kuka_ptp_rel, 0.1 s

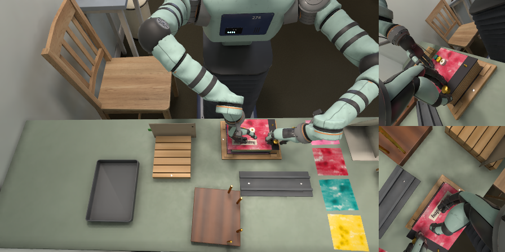R joints 126 44 -117 97 135 -46 173, 549 1 92, 18 80 -57, -12 -56 -82, 35, tips 12 15 104, 20 63 105, 5 63 105. L joints 86 54 -66 84 138 -79 -36, 553 102 73, 0 0 -100, 16 99 0, 21, tips 13 -22 104, 20 -57 105, 5 -55 105. Torso joints 152. Base. Camera 892 -164 883, -45 -6 -89, -2 100 -5

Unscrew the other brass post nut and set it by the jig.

R: GRIP(41.0)
L: PTP_REL {A1 1.62, A2 -3.94, A3 -0.26, A4 -6.27, A5 5.76, A6 -10.99, A7 -6.29}
L: GRIP(13.4)
L: SET_thumb({thumb_x 0.1, thumb_y -1.7, thumb_z 0.0})
L: SET_index({index_x 0.0, index_y 1.6, index_z 0.0})
L: SET_middle({middle_x 0.0, middle_y 2.3, middle_z 0.1})
